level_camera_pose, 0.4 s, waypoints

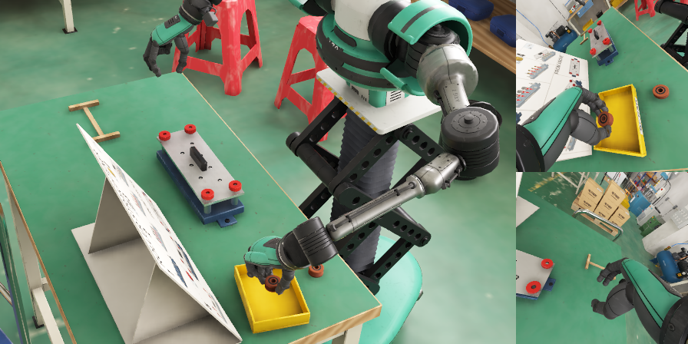R -174 882 1497, 0 100 0, -97 0 -24, 36, tips 15 22 124, 24 72 125, 6 73 125, -10 40 66, -22 39 60. L 75 984 911, 0 100 1, 64 0 -77, 22, tips 14 -26 124, 24 -64 125, 6 -63 125, -10 -42 56, -22 -42 51. Base. Camera 1053, 3 62 78, 100 -5 0
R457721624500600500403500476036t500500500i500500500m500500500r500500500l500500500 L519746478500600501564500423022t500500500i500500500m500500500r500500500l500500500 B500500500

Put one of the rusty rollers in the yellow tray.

Rr500500499 L519749478500600500564500423007t501489498i499506498m500505498
